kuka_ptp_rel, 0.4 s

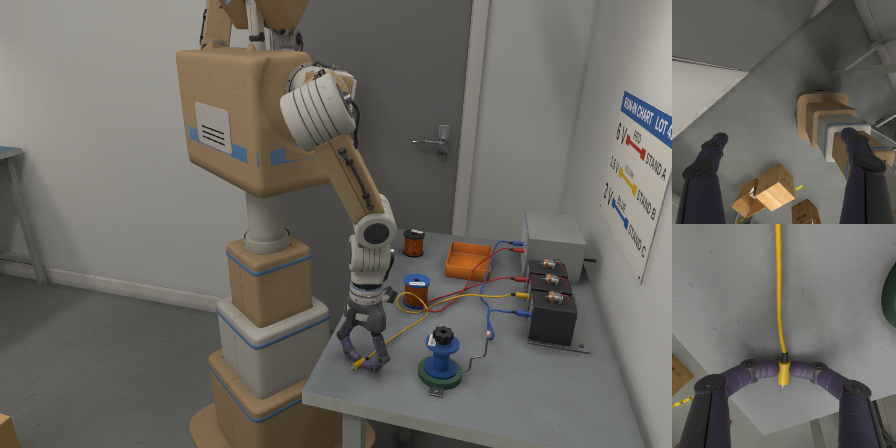R joints 79 133 -146 113 -29 -16 142, -97 -525 -2, -7 -1 -100, 11 -99 0, 8, tips 0 -12 130, 0 13 131. L joints -22 145 21 113 -55 39 -122, 342 376 323, 0 0 -100, 0 -100 0, 126, tips 0 75 146, 0 -74 147. Torso joints 605. Base. Camera -579 -1087 604, 56 74 -39, 79 -61 -1

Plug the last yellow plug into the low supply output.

R: PTP_REL {A1 -9.02, A2 -0.73, A3 9.71, A4 6.67, A5 -2.34, A6 0.27, A7 -3.03}
R: GRIP(0.0)
R: SET_thumb({thumb_x 0.0, thumb_y 11.1, thumb_z -8.7})
R: SET_index({index_x 0.0, index_y -18.6, index_z -13.7})
